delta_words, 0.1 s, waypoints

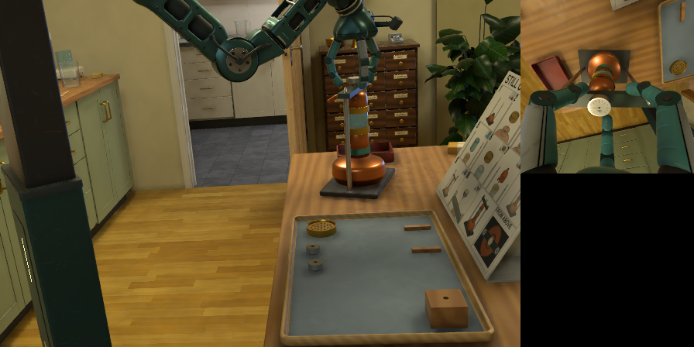R 201 226 1358, 0 100 0, -80 0 -60, 65, tips 0 -41 153, 35 20 152, -35 20 153. Base. Camera 484, -3 30 95, 100 9 0

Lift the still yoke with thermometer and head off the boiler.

R left 1 down 14 away 1 tipaway 0 open 1t500500500i501501500m499501500 B500500500
